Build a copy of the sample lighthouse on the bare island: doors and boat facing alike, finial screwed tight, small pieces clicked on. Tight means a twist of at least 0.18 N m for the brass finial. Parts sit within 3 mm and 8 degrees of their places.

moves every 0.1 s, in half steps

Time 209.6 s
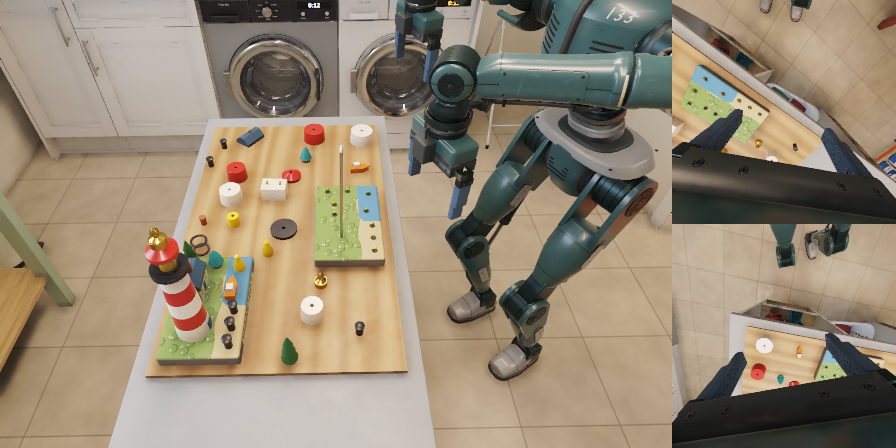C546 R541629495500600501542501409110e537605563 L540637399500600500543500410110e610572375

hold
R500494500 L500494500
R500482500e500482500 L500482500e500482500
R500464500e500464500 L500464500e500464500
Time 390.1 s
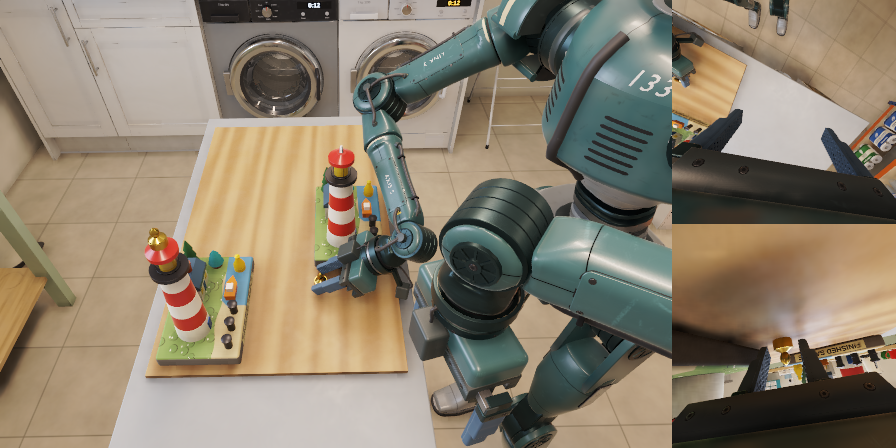C546 R489683389424564513483500401040e520623452 L527617307500600500527500404110e589555266

R502500501500500500460
hold
R500500500
hold
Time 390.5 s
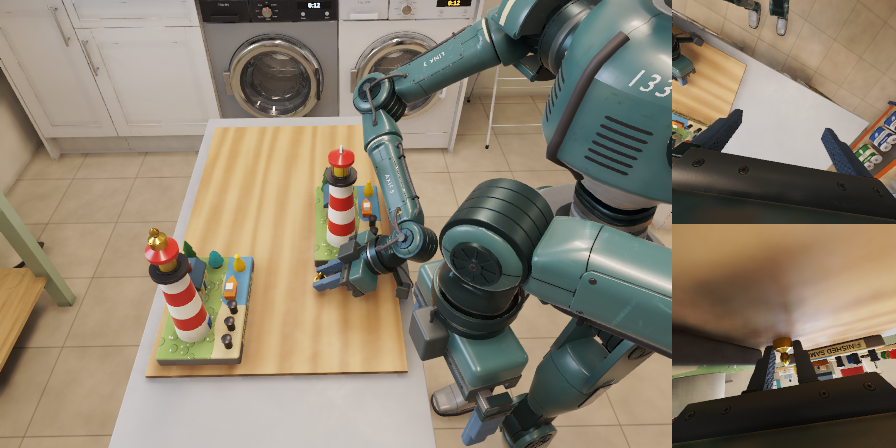C546 R489683389424564513483500401025e520623452 L527617307500600500527500404110e589555266

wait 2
R500498500
R501484498
R500468500
R500452500
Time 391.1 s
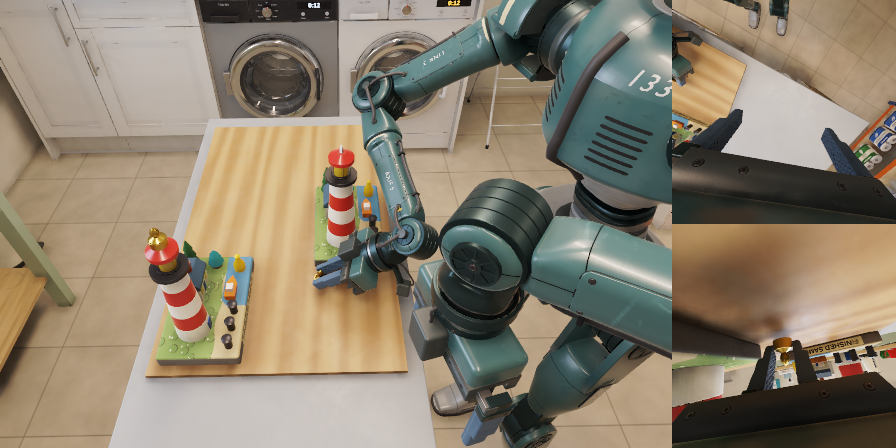C546 R489680389424564513483500401024e519622452 L527617307500600500527500404110e589555266

R502448501e485474506
R500462500500500500500
hold
hold
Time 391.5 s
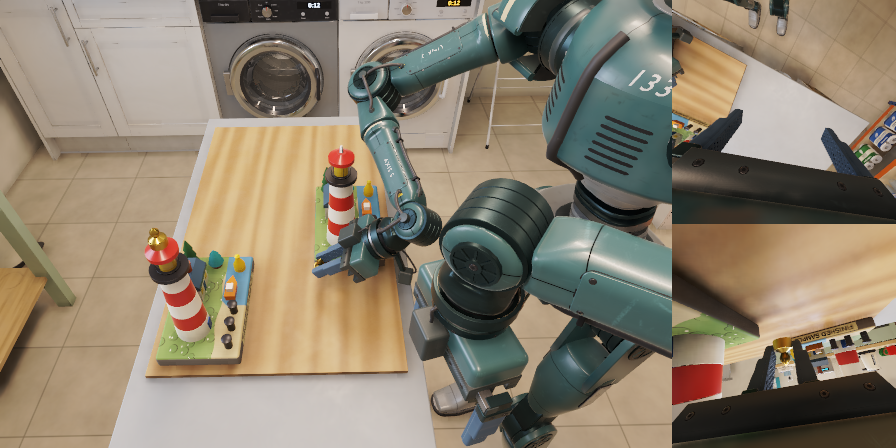C546 R489672389424564513483500401024e517618453 L527617307500600500527500404110e589554266

hold
hold
hold
R500502500
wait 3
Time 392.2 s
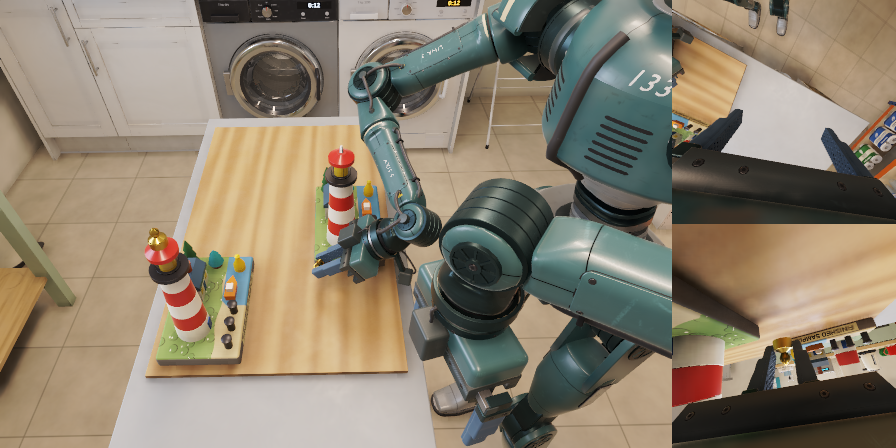C546 R489673389424564513483500401024e517619453 L527617307500600500527500404110e589554266

R497480500500498500500
R492454501500496500500
R486422502500494500500
R482398504500492500500e479446521
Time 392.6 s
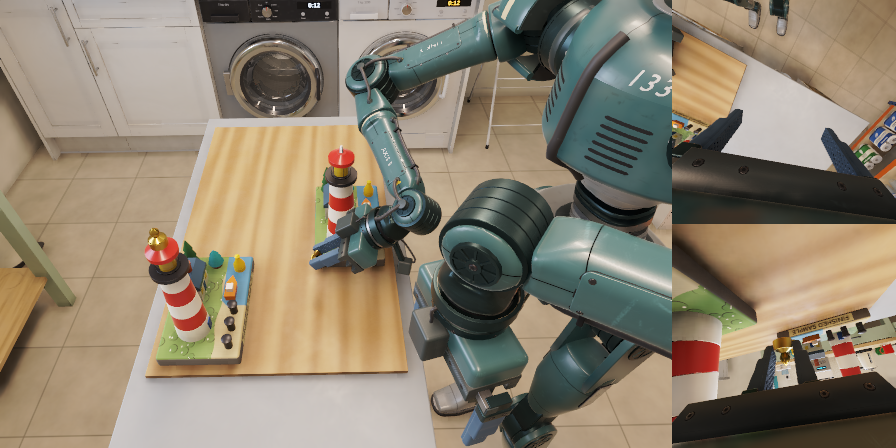C546 R487664389424564511486500401024e515615455 L527617307500600500527500404110e589555266

R480382503500490500500e476434522
R478374503500490500500e479432521
R476372505501490498500e483434522
R478372506503488500500e487434528
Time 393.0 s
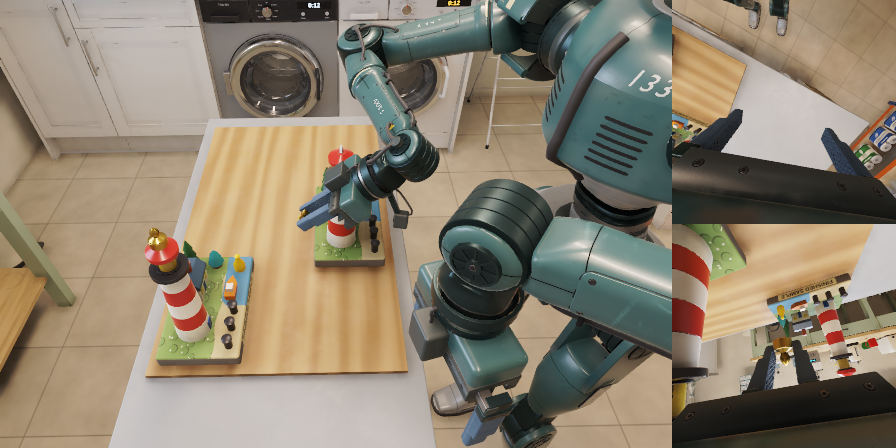C546 R483638390424565505493500400024e511601460 L527617307500600500527500404110e589555266

R482376511502482501500e495436536
R484382515500474500500e504438558
R491408526500460500500e522448584
R499434537500446500500e546464615
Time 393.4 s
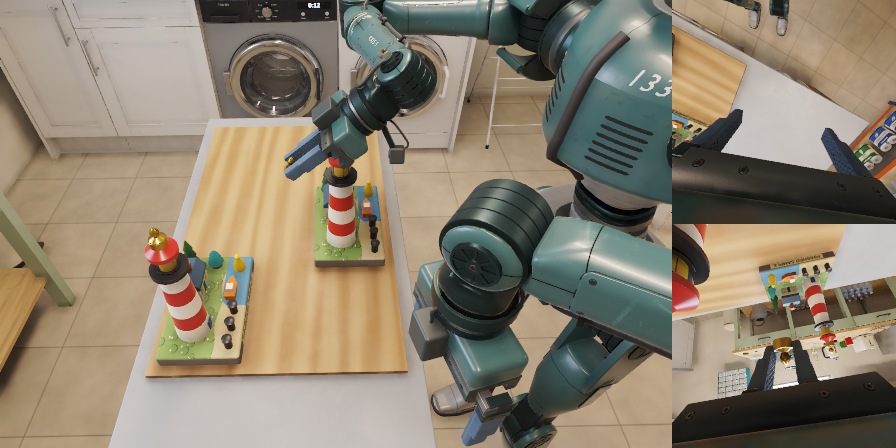C546 R480615393424565490513500401024e512588472 L527617307500600500527500404110e589555266

R512466544500436500500e570478636
R523490543498432499500e590486636
R535502539500430497500
R542500537500432497500
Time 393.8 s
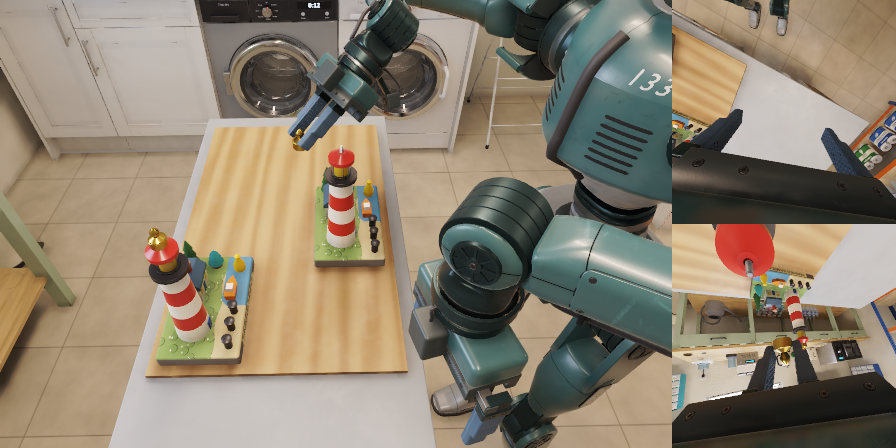C546 R484610402437565457557500418024e529585499 L527616307500600500527500404110e589554266

R549502532500432500500
R553502530500432500500
R551506529498436499500
R548510529498440499500
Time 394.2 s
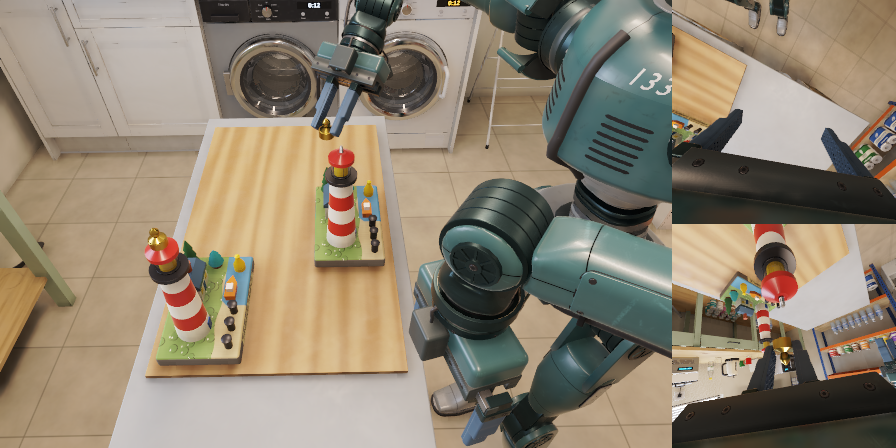C546 R495610409463564433588500452024e547582512 L527617307500600500527500404110e589554265

R537520521498456499500
R522526511500474500500
R510522503500488500500
hold
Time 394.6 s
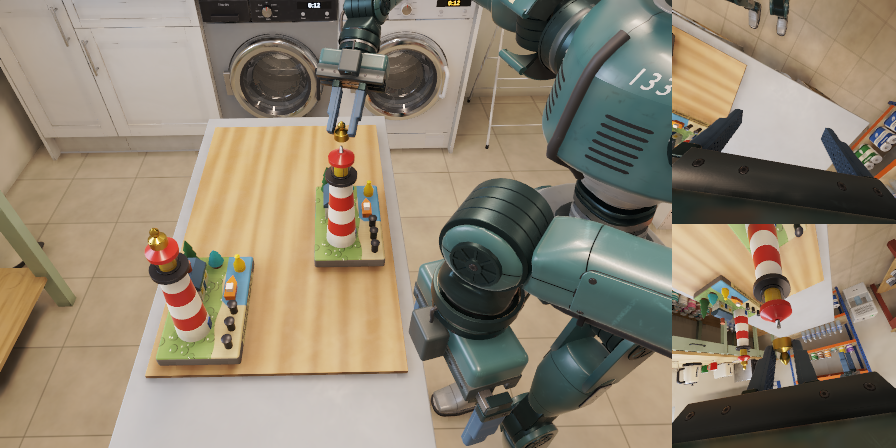C546 R500614412479564426596500472024e552582515 L527617307500600500527500404110e589554265

hold
hold
R499510502
R498520503
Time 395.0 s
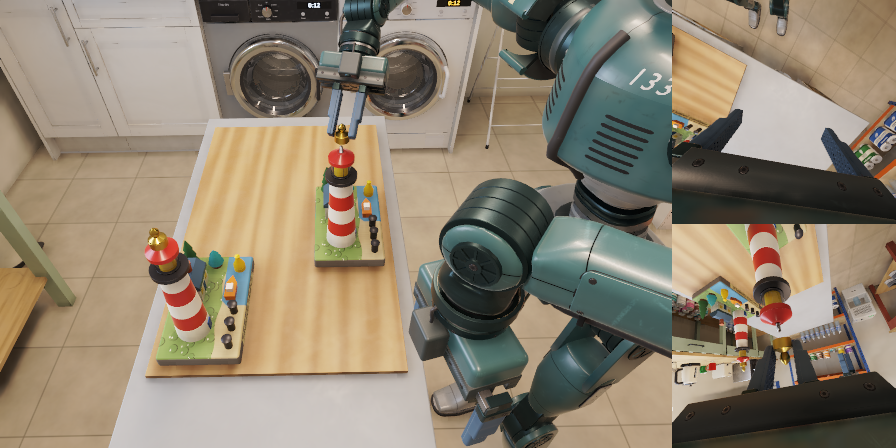C546 R500616412479564426596500473024e552582515 L527617307500600500527500404110e589554266

R498524503
R499518502
R500516500
R500516500
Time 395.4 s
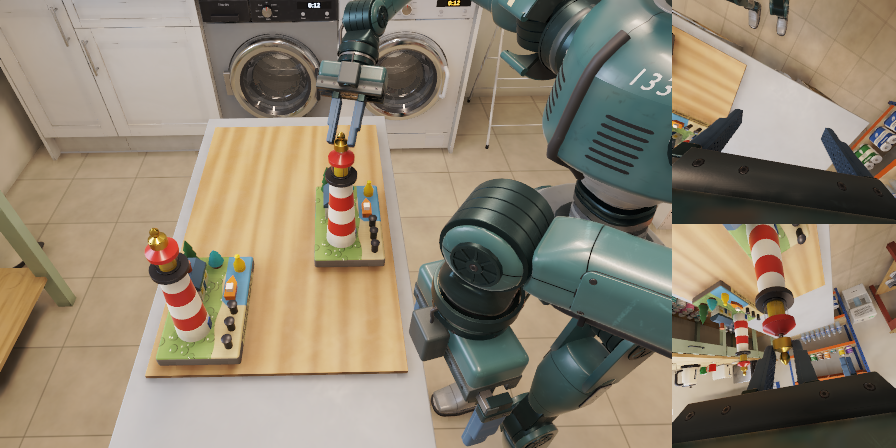C546 R500620412479564426596500473024e552583515 L527617307500600500527500404110e589554266

R499510502
hold
hold
hold
R500502503501500498519
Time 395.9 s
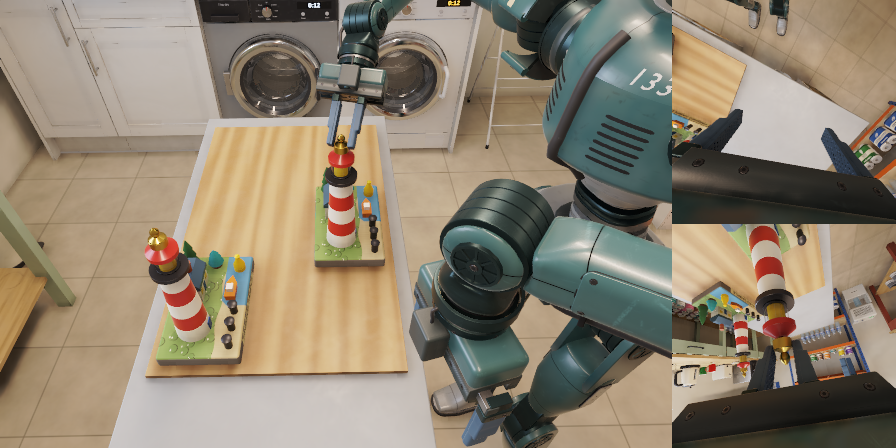C546 R500620412479564426596500473024e552583515 L527617307500600500527500404110e589554265

hold
hold
hold
R501498498502498501500
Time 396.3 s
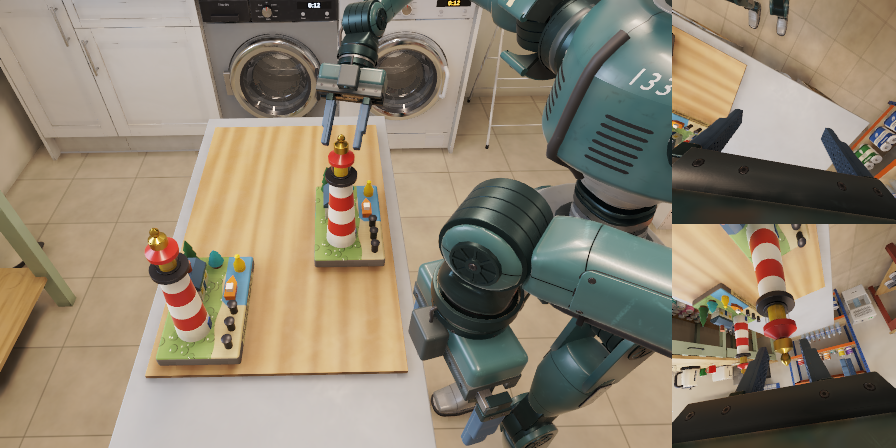C546 R500621412479564426596500473043e552583515 L527617307500600500527500404110e589554266

R501500498508492499500
R501502498518482496500
R500502500532468494500
R502502501544458495500
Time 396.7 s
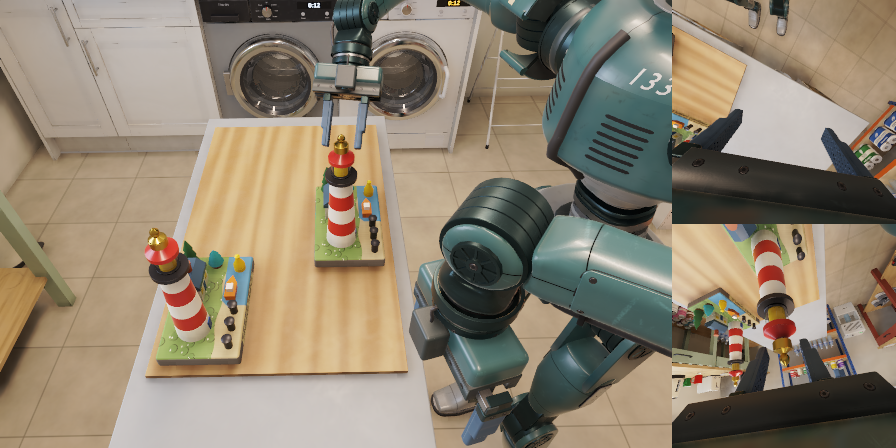C546 R500621412490574433599500485043e546584512 L527617307500600500527500404110e589554266

R503504502548454499500
R503506502552450504500e415486433
R502506504554450508500
R500504507553450513500
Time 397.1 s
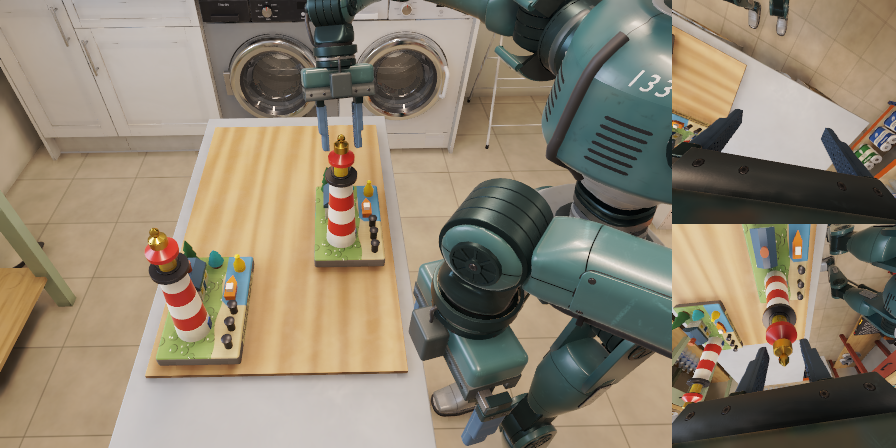C546 R500622412507593463598501520043e529582499 L527617307500600500527500404110e589555266

R500504507549452515500
R498504506544456518500
R499504504534466515500
R499502502522478511500
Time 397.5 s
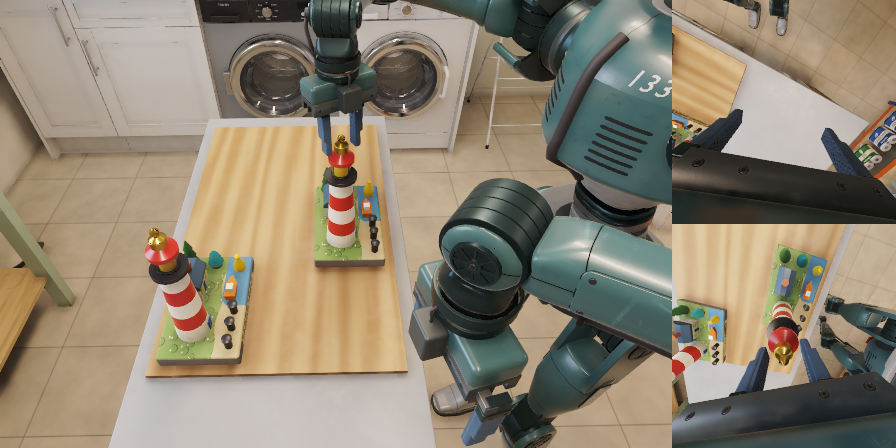C546 R500623413503600495587500550043e519579487 L527617307500600500527500404110e589555266

R499502502511488506500
hold
hold
hold
R502500497500500500490
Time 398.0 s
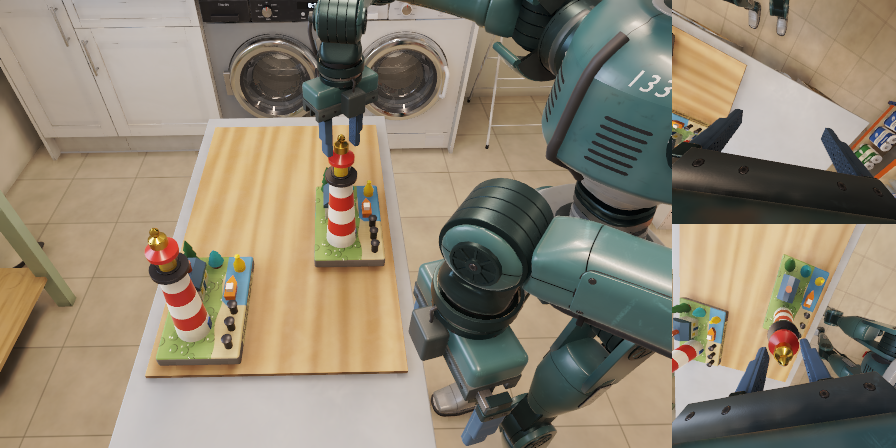C546 R500623414500600500584500554043e518578485 L527617307500600500527500404110e589555266

R502498494500494500500
R501498496500460500500
R500500497500424500500
R500502500500404500500
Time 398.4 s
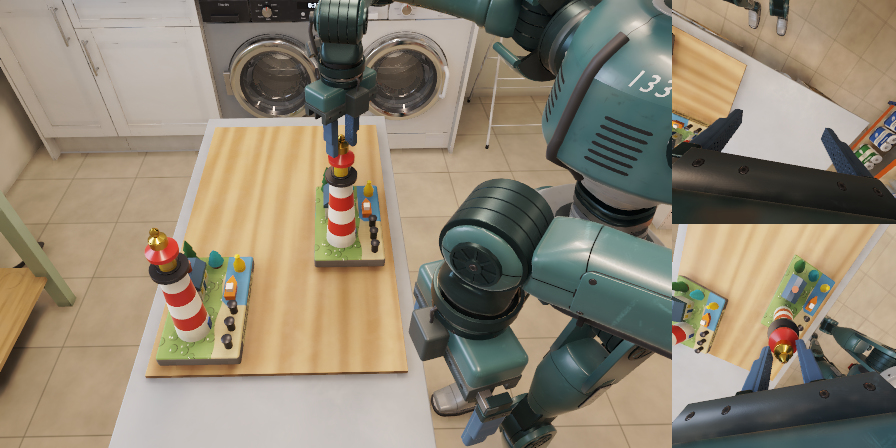C546 R500623413500600500566500575033e518579484 L527617307500600500527500404110e589555266

R500500500498402499500e502496501
R500500500500400497500
R500500500500400500500
R500500500500400500500
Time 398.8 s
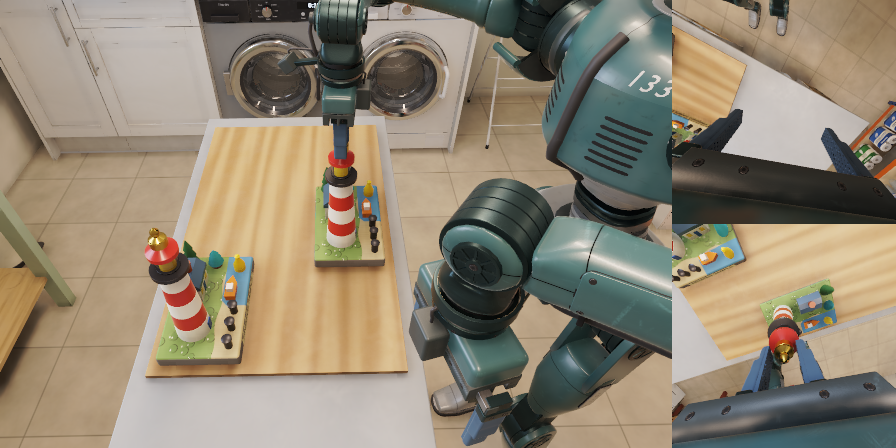C546 R501623413500600500501500600033e518579484 L527617307500600500527500404110e589555266

R500500500500400500500
R500500500501400498500
R500500500501400498500e500496500
R500500500498400499500
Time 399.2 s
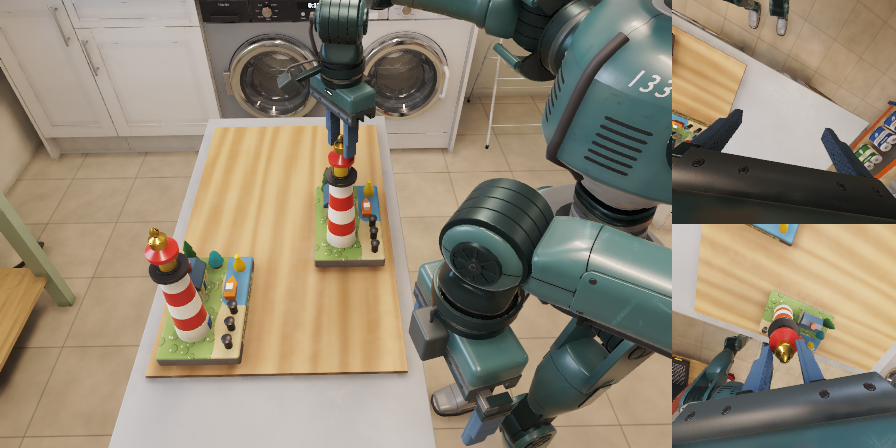C546 R500623413500600500435500576033e518580484 L527617307500600500527500404110e589555266

R500500500498406499466
R500500500500440500500
R500500500500476500500
hold
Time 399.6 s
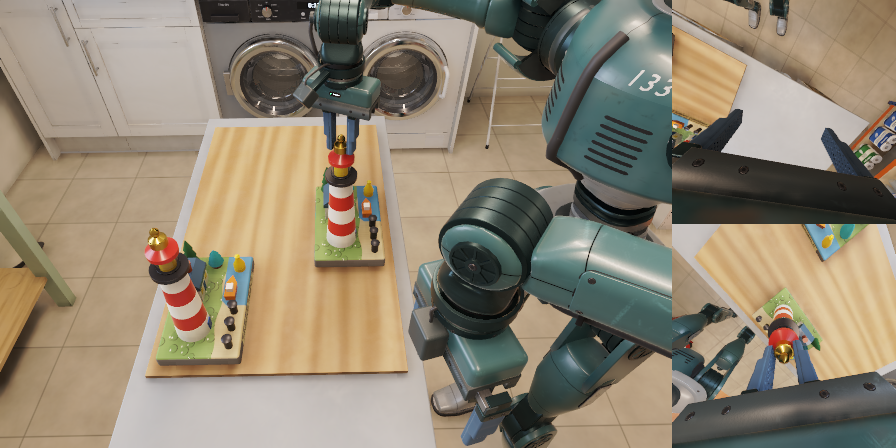C546 R500623413500600500408500540025e518580485 L527617307500600500527500404110e589554266

hold
hold
R501502498500508500500
R501502498500548500500
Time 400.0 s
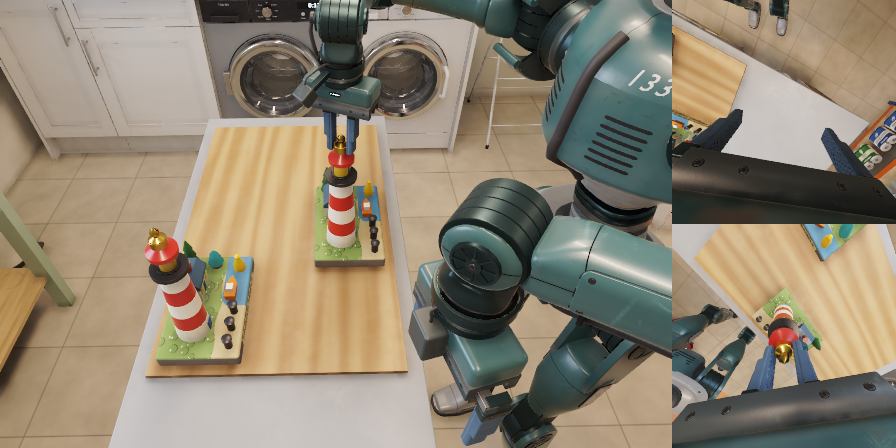C546 R500623413500600500410500544025e518580485 L527617307500600500527500404110e589554266

R501502498500590500500
R501502498500612500500e502492501
R501502498499616502500
R501502498500618503500
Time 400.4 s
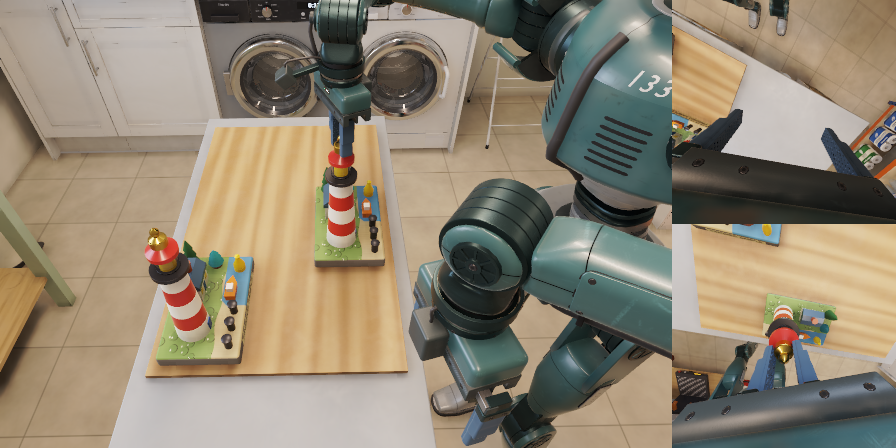C546 R500623413500600500468500595025e518579485 L527617307500600500527500404110e589555266

R500502500502618501500
R500502500500618500500
R500502500500616500500
R500502500502618501500e500490500
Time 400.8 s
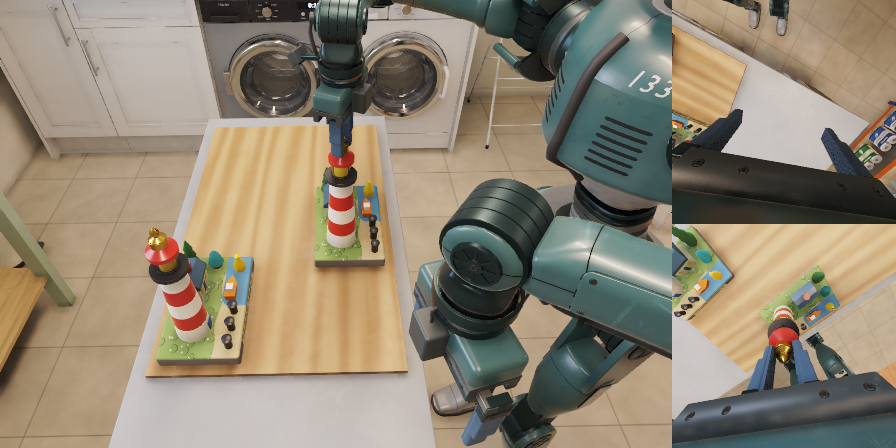C546 R500623413500600500549500587025e518579485 L527617307500600500527500404110e589555266

R500502500502618501500
R500502500500616503500
R500502500499616502500
R500502500499618502500
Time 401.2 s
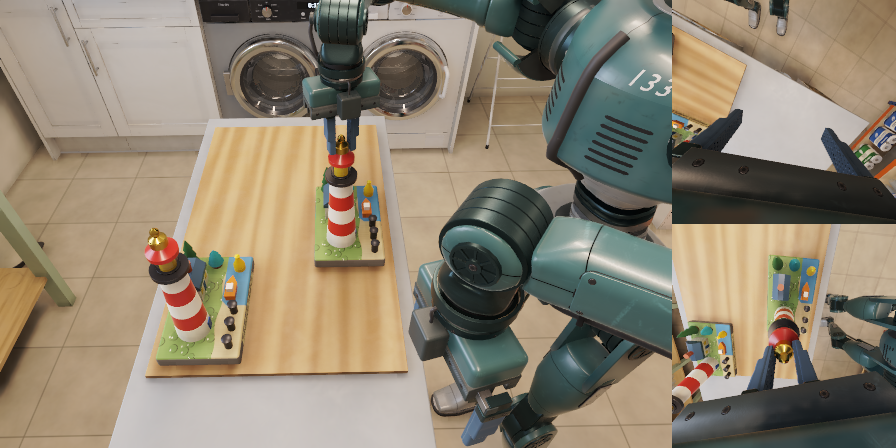C546 R500623413500600500598500522025e518578485 L527617307500600500527500404110e589554266

R502500501500618500500
R502500501500618500500e502490501
R502500501502616501500
R502500501500616503500
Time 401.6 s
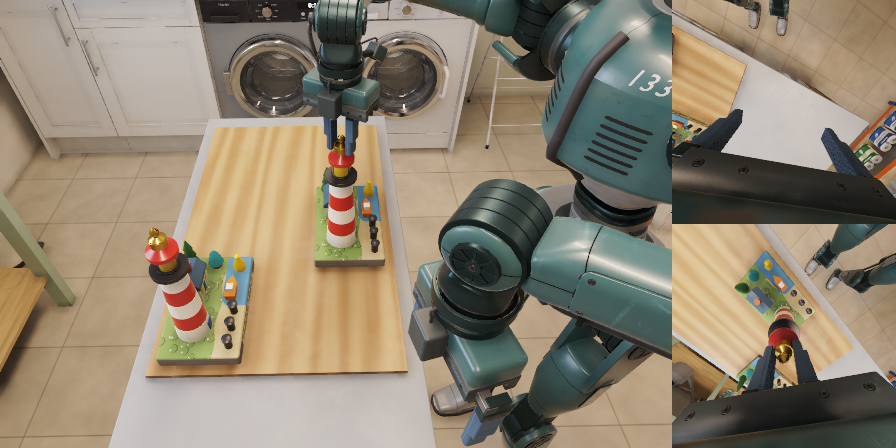C546 R500623413500600500581500442025e518577485 L527617307500600500527500404110e589554266

R502500501500616503500
R502500501502618501500
R503500500500618500500e500494497
R503500500502618501500
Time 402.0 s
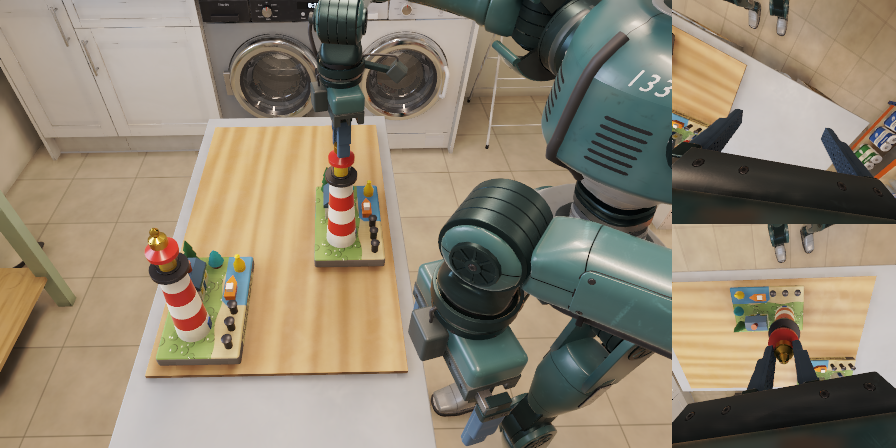C546 R500623413500600500511500401025e518577485 L527617307500600500527500404110e589555266

R503500500502616501500
R503500500500616500500
R503500500500618500500e502494504
R503500500500616500500
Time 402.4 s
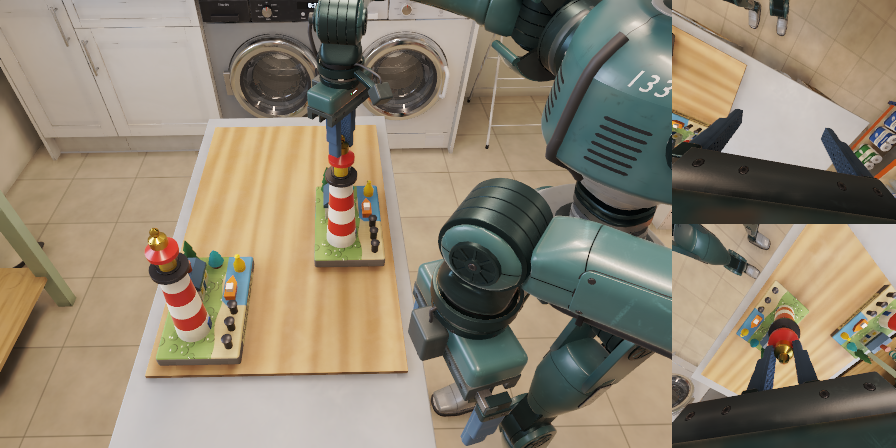C546 R500623413500600500433500425025e518576485 L527617307500600500527500404110e589555266

R503500500500616503500
R501500498500616503500
R501500498499610502500
R501500498500570500500e500494500
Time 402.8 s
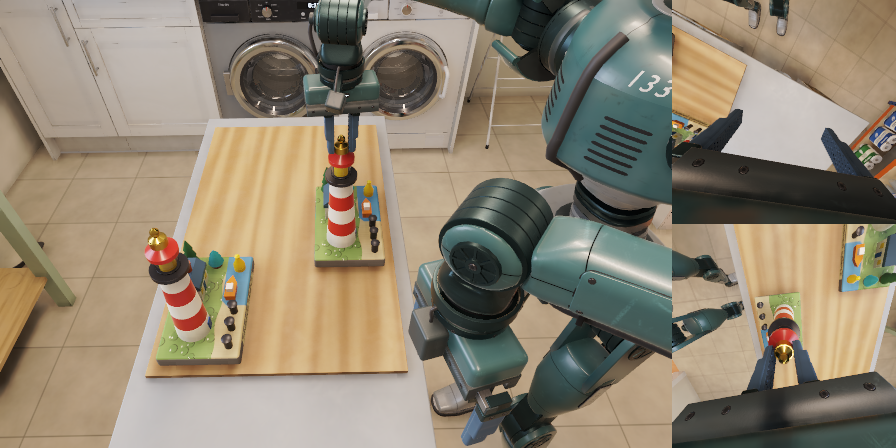C546 R500623413500600500400500494025e518576485 L527617307500600500527500404110e589555266

R501500498500528500500
hold
hold
R501500498500500500515
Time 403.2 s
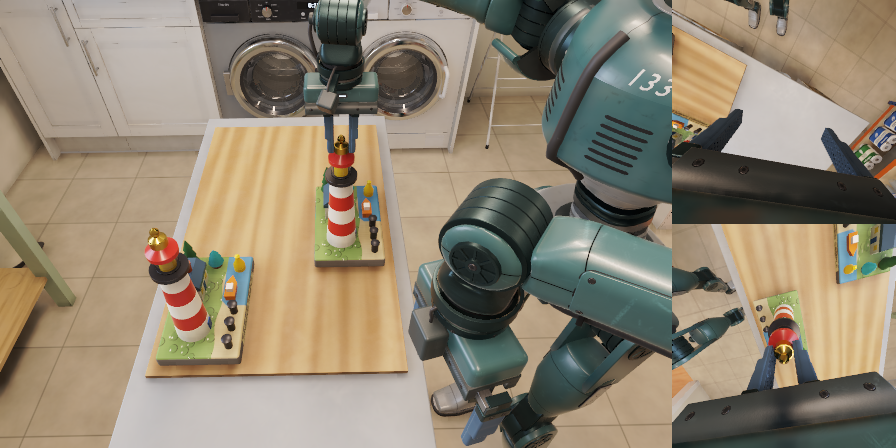C546 R500623413500600500400500500025e518575485 L527617307500600500527500404110e589554266

R501500498500500500509
hold
hold
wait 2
R500502500500492500500
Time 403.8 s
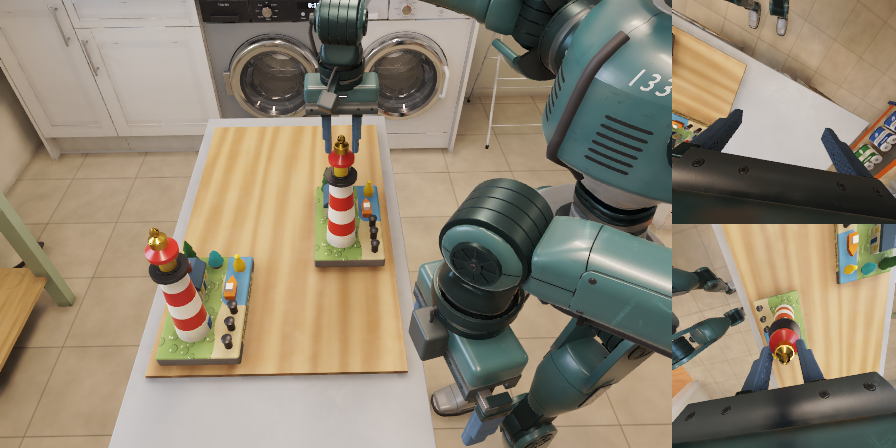C546 R500623413500600500400500500034e518575485 L527617307500600500527500404110e589554266

R500502500500454500500
R500500500500410500500
R500500500498388499500
R500500500500384497500e500502500
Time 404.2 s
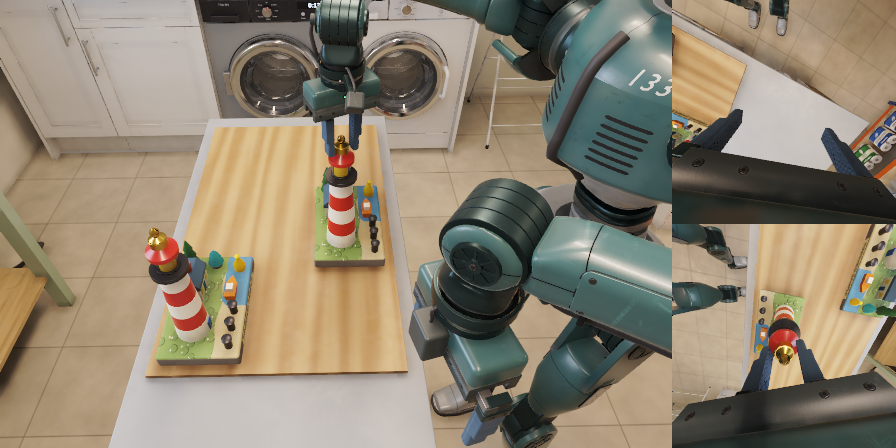C546 R501624413500600500414500449034e518576485 L527617307500600500527500404110e589554266

R499500502501384498500
R500500500500384500500
R500500500500384500500e500502500
R502500501501384498500
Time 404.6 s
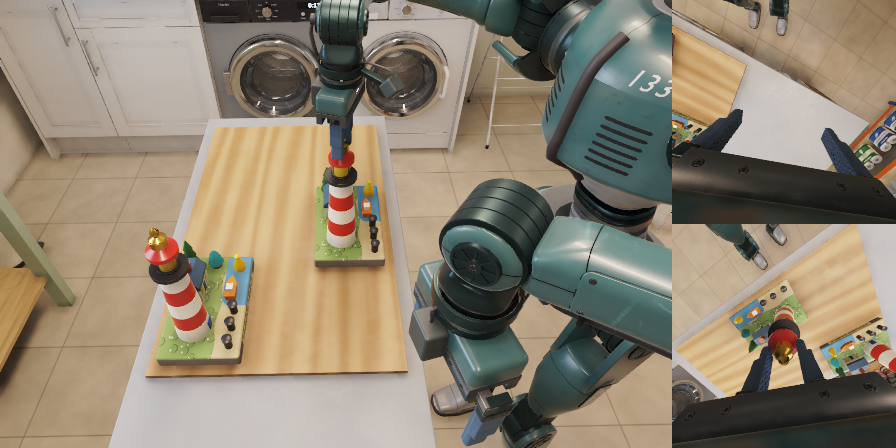C546 R500624413500600500480500402034e518577485 L527617307500600500527500404110e589554266

R500500500501384498500
R500500500500382497500
R500500500500382497500e500502500
R500500500500384500500
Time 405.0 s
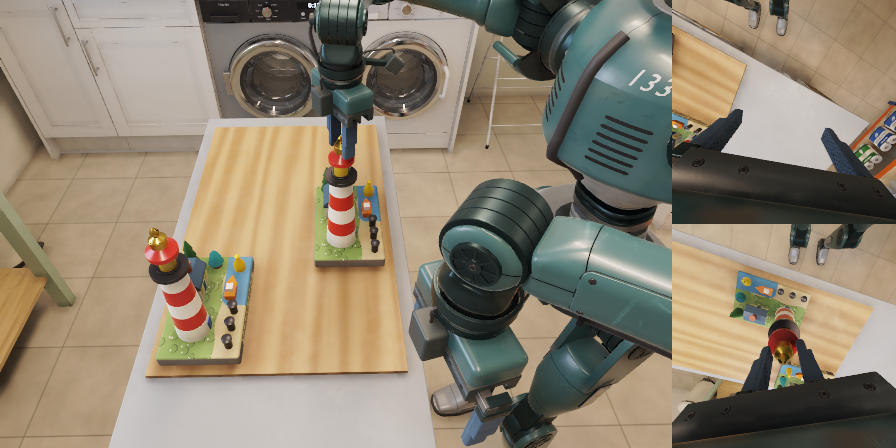C546 R500624413500600500560500420034e518578485 L527617307500600500527500404110e589554266

R500500500500384500500
R500500500500384500500e500500497
R500500500501384498500
R500500500501384498500
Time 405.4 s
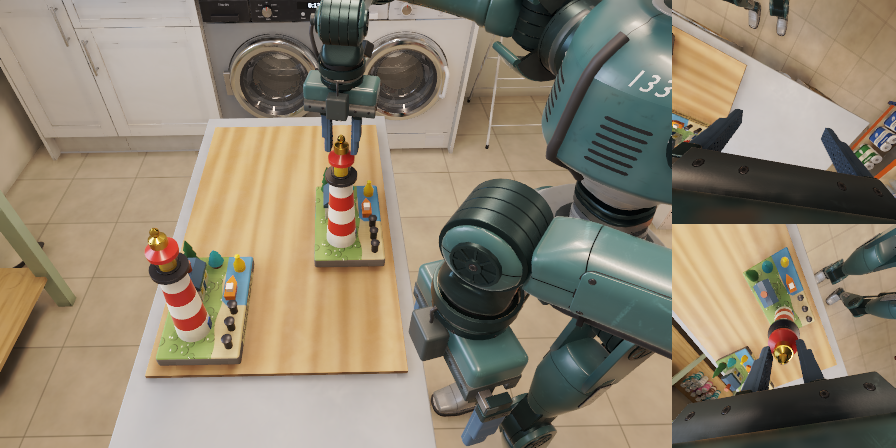C546 R500624413500600500599500490034e518578485 L527617307500600500527500404110e589555266

R500500500500382497500
R500500500498382499500e502498501
R500500500500382500500
R500500500500384500500
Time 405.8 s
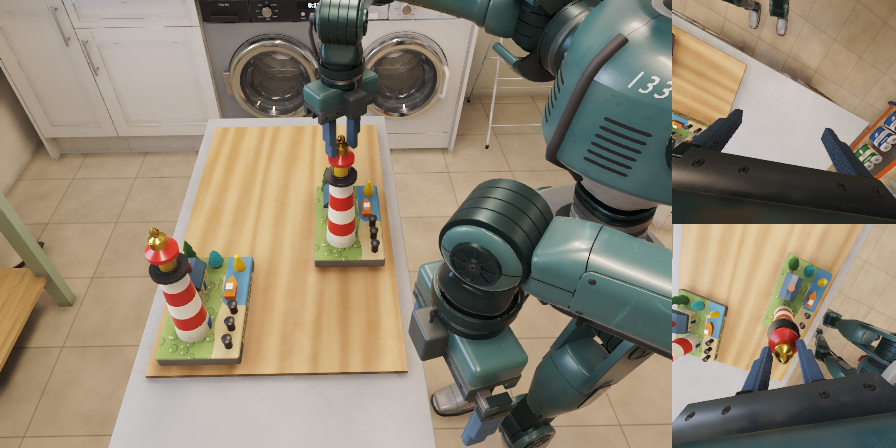C546 R500624413500600500574500568034e518578485 L527617307500600500527500404110e589555266

R500500500501384498500
R500500500501384498500
R500500500500382500500e500500500
R500500500498384499500
